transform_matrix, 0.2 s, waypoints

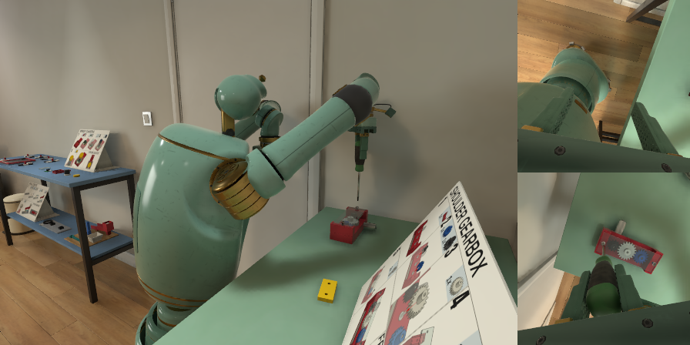R 587 -39 242, 1 -1 -100, -27 -96 1, 29. L 306 61 154, 0 0 -100, 63 -78 0, 75. Base. Camera -3 -829 399, 28 93 -22, 96 -30 -2
right matrix: 0.964 -0.267 0.011 0.587 -0.267 -0.964 -0.010 -0.039 0.013 0.006 -1.000 0.242; gripper: 0.029
left matrix: 0.776 0.631 -0.003 0.306 0.631 -0.776 0.002 0.061 -0.001 -0.004 -1.000 0.154; gripper: 0.075
base: 0.000 0.000 0.000

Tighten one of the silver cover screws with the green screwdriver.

right matrix: 0.993 -0.122 0.012 0.587 -0.121 -0.993 -0.009 -0.037 0.013 0.007 -1.000 0.233; gripper: 0.020
left matrix: 0.776 0.631 -0.003 0.306 0.631 -0.776 0.003 0.061 -0.001 -0.004 -1.000 0.154
